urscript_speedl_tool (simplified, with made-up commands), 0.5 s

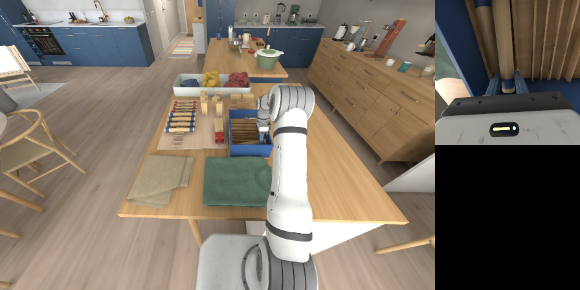R 247 630 644, 5 98 -21, 6 20 98, 30. Base. Head 3 46. Camera 1542, 0 72 70, 100 0 0

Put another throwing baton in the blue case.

speedl(in_tool([0.000, 0.011, 0.050, 0.00, 0.00, -0.07]), a=5)
rq_move(255)
set_base([0.000, 0.000, 0.000])
set_head([0.00, 0.00])
